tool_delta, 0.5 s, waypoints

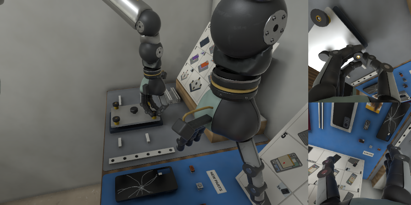R 101 272 225, 0 100 0, -57 0 82, 126, tips 0 -75 145, 23 74 147, 0 74 147, -23 74 147. L -16 397 579, 1 100 0, 84 -1 -55, 19, tips 0 16 145, 23 -3 142, 0 -20 148, -23 1 140. Base. Camera 464, -3 53 85, 100 5 0

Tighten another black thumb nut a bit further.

R501500500500500500500t500500500i500500500m500500500r500500500 L497495501500499573485t500479490i500500500m500524490r500497501 B500500500
